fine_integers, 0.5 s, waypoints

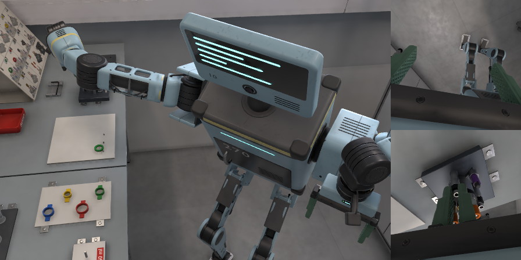R 55 -805 87, -14 16 -98, -87 -49 4, 9. L 318 292 244, 0 0 -100, 0 -100 0, 110. Base. Camera 909 260 951, -65 -38 -66, -53 85 3
5508,-80539,8655,-26386,15510,3050,870,31848,29165,24401,31413,-4,7,11000,0,0,0

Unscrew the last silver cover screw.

5693,-80336,8669,-29105,7879,2718,2364,31867,29179,24397,31412,-4,6,11000,5,10,1
